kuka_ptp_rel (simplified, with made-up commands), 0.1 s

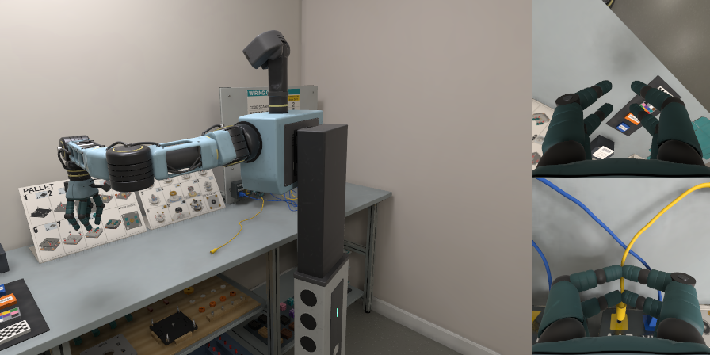R joints 61 66 -86 67 88 -61 -79, 480 -504 51, 6 -1 -100, 18 98 0, 0, tips 19 -5 110, 19 7 110, -19 6 109, -19 -6 109. L joints 70 83 -68 98 88 -92 -50, 436 453 251, 1 0 -100, -42 91 0, 24, tips 18 20 131, 19 -20 131, -19 -20 131, -19 20 131. Torso joints 831. Base. Camera -524 982 626, 52 -82 -25, -84 -53 -2

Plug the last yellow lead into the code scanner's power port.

R: PTP_REL {A1 0.06, A2 -0.32, A3 0.07, A4 -0.54, A5 0.08, A6 -0.10, A7 -0.26}
L: GRIP(24.7)
